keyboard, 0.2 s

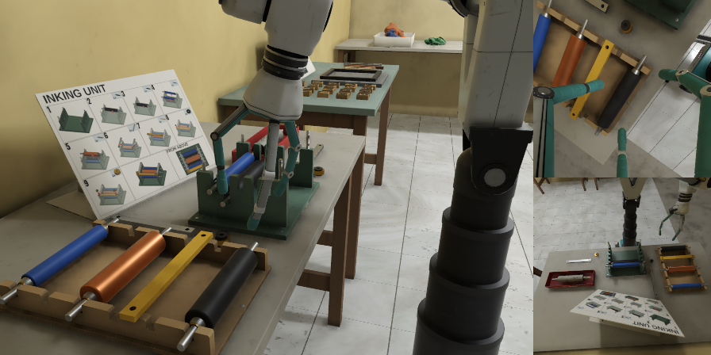R -33 292 656, -26 96 10, 91 28 -31, 104, tips 0 -38 200, 60 34 200, -60 34 200. Camera 457, 0 37 93, 100 0 0

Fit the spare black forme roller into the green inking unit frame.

> a9 f24 s30 j1
